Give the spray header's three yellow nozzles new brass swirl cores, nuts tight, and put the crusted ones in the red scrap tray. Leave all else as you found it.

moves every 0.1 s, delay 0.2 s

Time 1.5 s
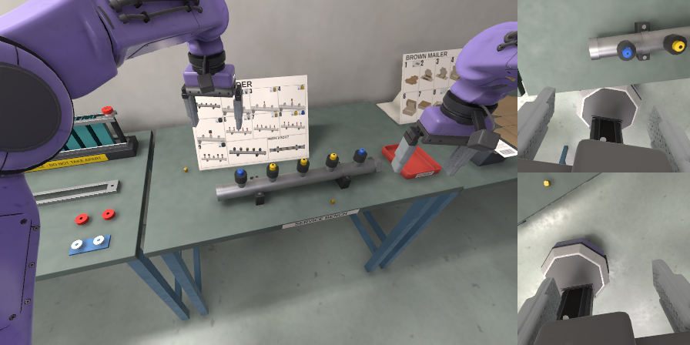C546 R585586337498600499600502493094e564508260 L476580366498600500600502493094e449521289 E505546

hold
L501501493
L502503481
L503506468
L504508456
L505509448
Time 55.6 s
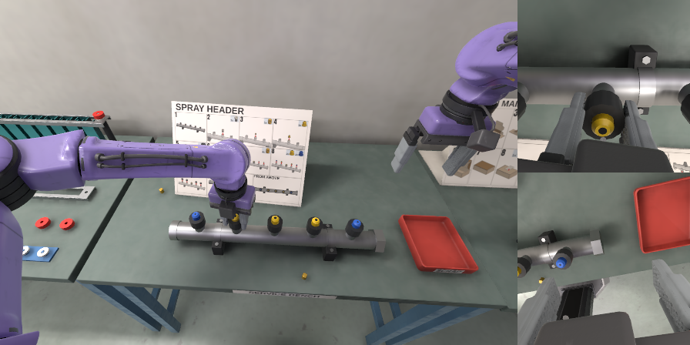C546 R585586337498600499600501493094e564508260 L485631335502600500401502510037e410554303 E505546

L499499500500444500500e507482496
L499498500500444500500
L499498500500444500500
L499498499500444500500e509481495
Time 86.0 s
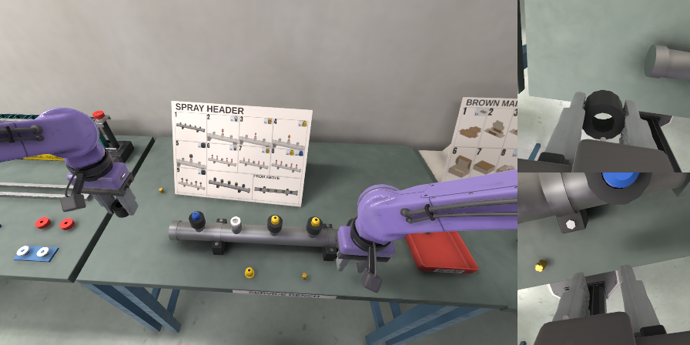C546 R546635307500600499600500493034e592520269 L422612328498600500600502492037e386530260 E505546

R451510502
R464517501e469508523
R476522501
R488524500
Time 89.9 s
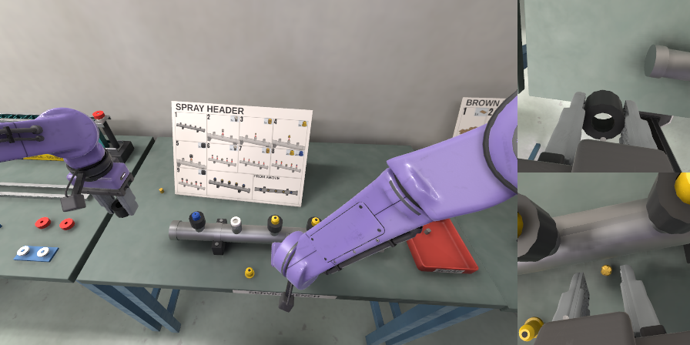C546 R520648320501589545600501495034e556525284 L422612328498600500600502492037e386530260 E505546

R502513506
R501508504
hold
hold
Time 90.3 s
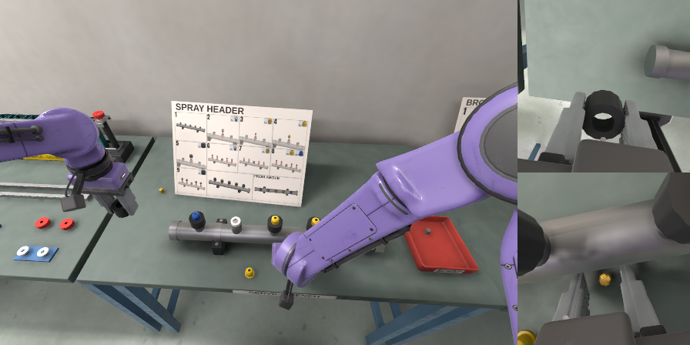C546 R521652322501589545600501495034e556529287 L422612328498600500600502492037e386530260 E505546

hold
R500500500500500500466
hold
hold
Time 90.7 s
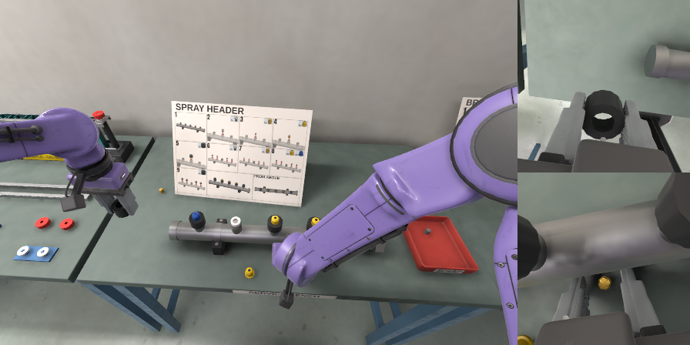C546 R521652322501589546600501495023e556529287 L422612328498600500600502492037e386530260 E505546

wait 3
R500495497
R500489494
R500479489
R498472486
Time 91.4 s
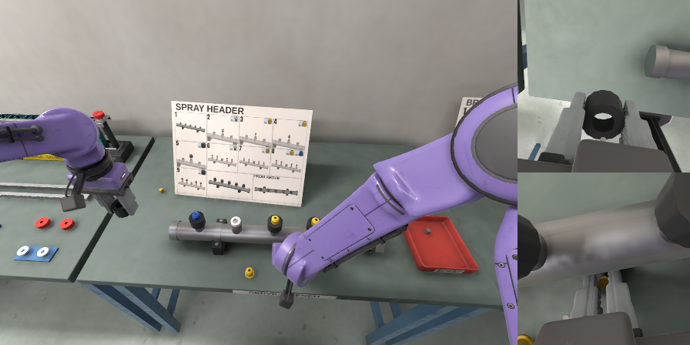C546 R521651321501589546600501495011e556528286 L422612328498600500600502492037e386530260 E505546

R492464484
R485459486
R475457491e500476472
R465457496
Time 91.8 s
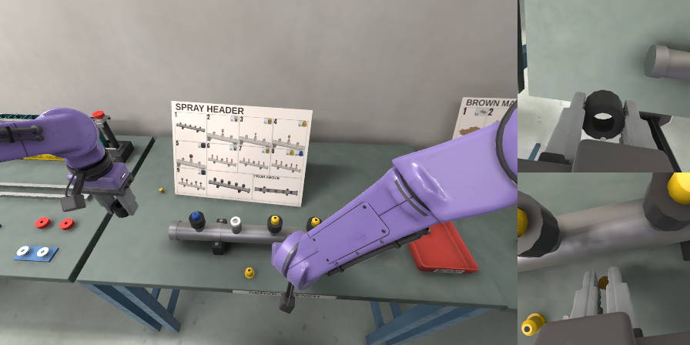C546 R518640317501589546600501495011e557520279 L422612328498600500600502492037e386530260 E505546

R458458501e497489486
R453460505
R452465512
R453470520e488507507
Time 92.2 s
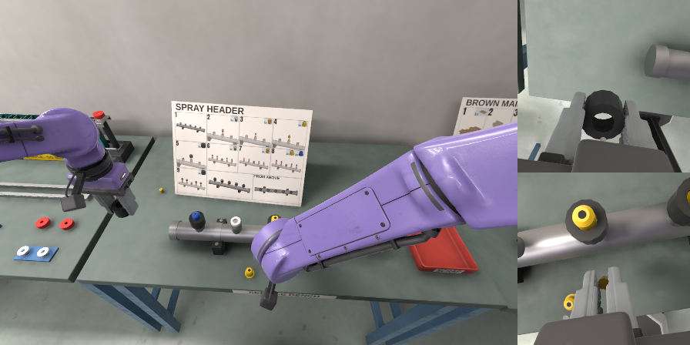C546 R508628317502589546600501495011e556516273 L422612328498600500600502492037e386530260 E505546

R456479528
R460487534
R466495535
R472501531e483520518
